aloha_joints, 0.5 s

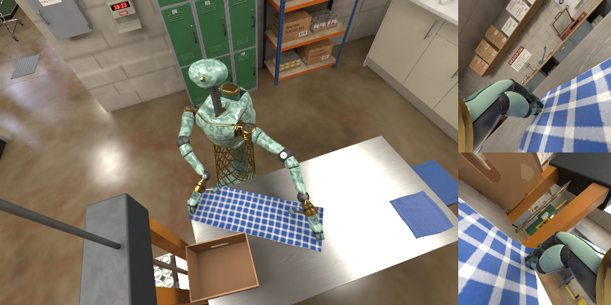R joints 99 -18 53 61 48 64 -70, 532 72 13, 43 -4 -90, 90 -8 43, 0, tips 13 39 103, 19 43 106, 5 38 104. L joints 91 80 55 45 27 8 -89, 384 678 11, 32 38 -87, -56 -66 -50, 0, tips 12 -42 103, 19 -45 105, 4 -41 104. Torso joints 665. Camera 722 527 1122, -44 -34 -83, -46 88 -11
[1.583, 1.402, 0.968, 0.784, 0.477, 0.148, -1.547, 0.00, 0.012, -0.042, 0.103, 0.019, -0.045, 0.105, 0.004, -0.041, 0.104, 1.727, -0.317, 0.929, 1.069, 0.840, 1.118, -1.214, 0.00, 0.013, 0.039, 0.103, 0.019, 0.043, 0.106, 0.005, 0.038, 0.104, 0.665]

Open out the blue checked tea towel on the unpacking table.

[2.472, 1.407, 0.058, 0.917, 0.948, 0.124, -1.971, 0.00, 0.015, -0.059, 0.095, 0.017, -0.032, 0.099, 0.004, -0.035, 0.102, 1.868, -0.310, 0.913, 1.172, 0.946, 1.080, -1.191, 0.00, 0.015, 0.055, 0.096, 0.016, 0.029, 0.100, 0.004, 0.033, 0.102, 0.662]
